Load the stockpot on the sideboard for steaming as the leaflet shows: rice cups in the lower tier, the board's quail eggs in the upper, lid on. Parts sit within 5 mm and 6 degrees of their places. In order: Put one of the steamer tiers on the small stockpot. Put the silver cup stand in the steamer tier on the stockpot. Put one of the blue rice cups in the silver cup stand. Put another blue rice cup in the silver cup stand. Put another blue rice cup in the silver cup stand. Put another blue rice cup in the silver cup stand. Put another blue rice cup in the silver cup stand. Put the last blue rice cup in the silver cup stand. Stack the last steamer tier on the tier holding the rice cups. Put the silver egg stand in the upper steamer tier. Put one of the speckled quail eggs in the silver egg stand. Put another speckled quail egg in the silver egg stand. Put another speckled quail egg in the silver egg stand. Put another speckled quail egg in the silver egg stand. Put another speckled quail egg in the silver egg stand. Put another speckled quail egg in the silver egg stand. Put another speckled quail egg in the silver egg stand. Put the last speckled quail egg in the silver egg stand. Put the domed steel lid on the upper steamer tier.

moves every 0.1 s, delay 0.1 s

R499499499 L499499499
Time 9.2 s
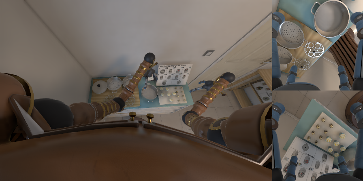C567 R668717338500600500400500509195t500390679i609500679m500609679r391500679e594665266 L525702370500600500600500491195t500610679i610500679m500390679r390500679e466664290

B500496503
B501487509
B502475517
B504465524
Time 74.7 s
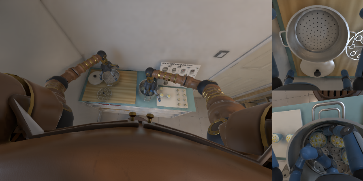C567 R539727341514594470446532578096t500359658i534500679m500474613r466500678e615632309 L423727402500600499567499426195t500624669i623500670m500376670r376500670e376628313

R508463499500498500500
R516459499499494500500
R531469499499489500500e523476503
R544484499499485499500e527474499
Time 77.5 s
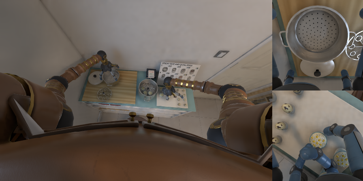C567 R595750341530594483411534531096t500359658i534500678m500474613r465500678e637622297 L423727402500600499567500426195t500624669i623500670m500376670r376500670e376628313

hold
hold
Ri496500500r505500500
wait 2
Ri496501500r503500500
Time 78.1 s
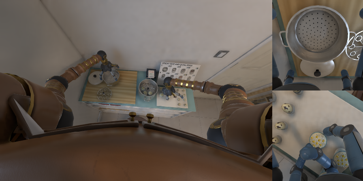C567 R595750341530594483411534531096t500359658i532500679m500474613r468500679e637622297 L423727402500600499567500426195t500624669i623500670m500376670r376500670e376628313

Ri494501500r505499500
Ri492501499r506499499
Ri491501498r508499499
Ri490501497r509500497
Ri489501495r510500496
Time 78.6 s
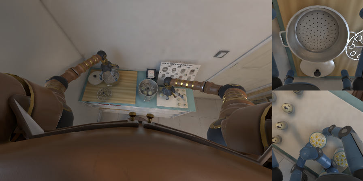C567 R595750341530594483411534531096t500359658i531500680m500474613r469500680e637622297 L423727402500600499567500426195t500624669i623500670m500376670r376500670e376628313

hold
hold
R500497499
R500493499
R500484499
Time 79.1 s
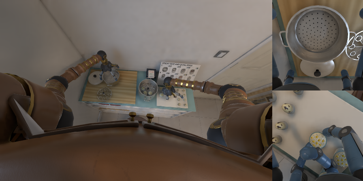C567 R595750341530594483411534531096t500359658i530501680m500474613r469500680e638621297 L423727402500600499567500426195t500624669i623500670m500376670r376500670e376628313

R499474499e508485504
R498461500e511478506
R496451500500499500500
R491448501500497500500
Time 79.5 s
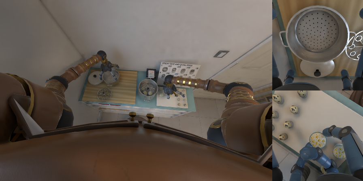C567 R594736341530594484411534531096t500359658i530501680m500474613r469500680e644612297 L423727402500600499567500426195t500624669i623500670m500376670r376500670e376628313

R486449502499497500500
R479452504499495500500
R472456506499493500500e493481523
R463466508499491500500e483487530
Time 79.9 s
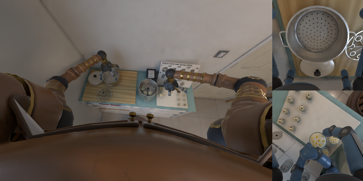C567 R587715343531594486409533525096t500359658i530501680m500474613r469500680e645603303 L423727402500600499567500426195t500624669i623500670m500376670r376500670e376628313

R455476510499489500500e475495533
R450488511500488500500e467503535
R448496511500487501500e463506534
R449501511500487501500e460507532
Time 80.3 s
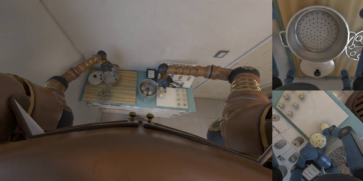C567 R568706348533594491406533510096t500359658i530501680m500474613r469500680e632603317 L423728402500600499567500426195t500624669i623500670m500376670r376500670e376628313

R452503510500488501500e460507529
R463505507500491501500
R476507504500494501500
R490505501501497501500
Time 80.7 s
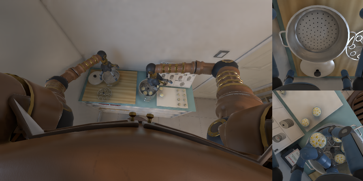C567 R550707351533594495406533495096t500359658i530501680m500474613r469500680e621605325 L423728402500600499567499426195t500624669i623500670m500376670r376500670e377628312

hold
R502499499
hold
R500501499
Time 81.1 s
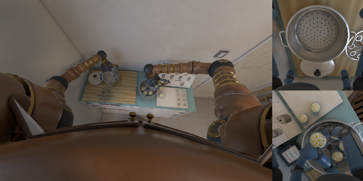C567 R547709352533594497406532493096t500359658i530501680m500474613r469500680e618606326 L423727402500600499567500426195t500624669i623500670m500376670r376500670e376628313

R500509500
R500519500
R501530499
R501536498
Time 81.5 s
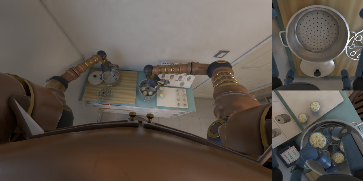C567 R547715353533594497406532493096t500359658i530501680m500474613r469500680e616610325 L423727402500600499567499426195t500624669i623500670m500376670r376500670e376628313

R501531499
R500521499e491508500
R500513499
R500509498
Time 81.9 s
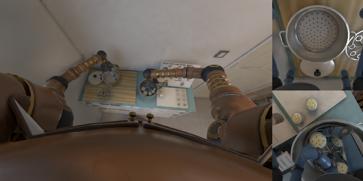C567 R547728353533594497406533493096t500359658i530501680m500474613r469500680e612615324 L423728402500600499567500426195t500624669i623500670m500376670r376500670e376628313

R500505498
hold
hold
hold
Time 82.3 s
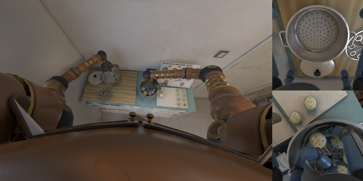C567 R547729353533594497406532493096t500359658i530500680m500474613r469499680e612616324 L423728402500600499567500426195t500624669i623500670m500376670r376500670e377628313

Ri504500500r495500500
Ri507500500r493500500
Ri508500500r492500500
Rr495500500
Ri500500499r500501500
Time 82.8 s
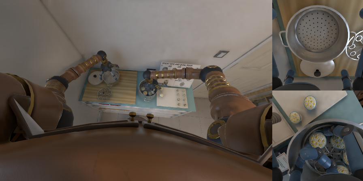C567 R547730353533594497406532493096t500359658i536500680m500474613r463499680e612616324 L423728402500600499567499426195t500624669i623500670m500376670r376500670e377628313

Rr503501499
Ri497500500
hold
Ri499500500
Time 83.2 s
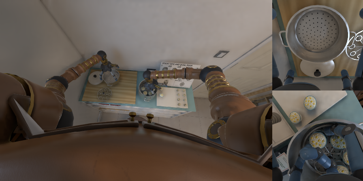C567 R547730353533594497406532493096t500359658i535500679m500474613r465500679e612616324 L423728402500600499567500426195t500624669i623500670m500376670r376500670e377628313

hold
hold
R501487499
R502473499500499500500
R504461498500496500500
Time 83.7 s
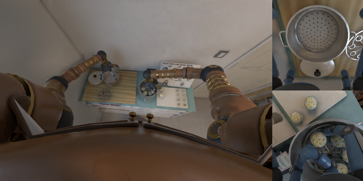C567 R547724353533594497406532492096t500359658i535500679m500474613r465500679e614613324 L423728402500600499567499426195t500624669i623500670m500376670r376500670e377628313

R505457496500492500500
R509469494500487500500
R511487493499484499500e510480504
R513497492499482499500e508482504
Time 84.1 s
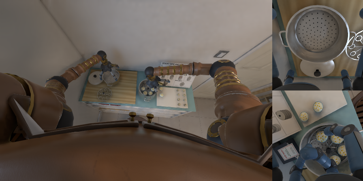C567 R549711351532595503408532479096t500359658i535500679m500474613r465500679e620606325 L423728402500600499567499426195t500624669i623500670m500376670r376500670e377628313

R512499492500481500500
R513499492500481500500
R513499492500482500500
R512500492500482500500
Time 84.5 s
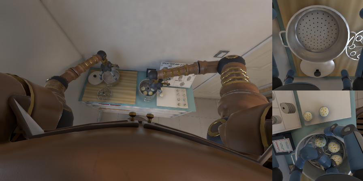C567 R555711349531594512418533453096t500359658i535500679m500474613r465500679e624598326 L423727402500600499567499426195t500624669i623500670m500376670r376500670e376628313

R513499493500481500500
R513499492500481500500
R513499492500482500500
R512500492500482500500
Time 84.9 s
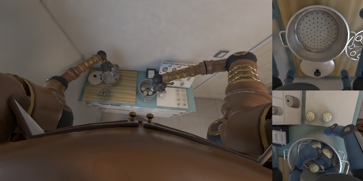C567 R560711346527594520435533432096t500359658i535500679m500474613r465500679e629591325 L423727402500600499567500426195t500624669i623500670m500376670r376500670e376628313

R512500493500481500500
R513499493500481500500e513485493
R512499492500482500500e519494485
R513500492500482500500e521498481
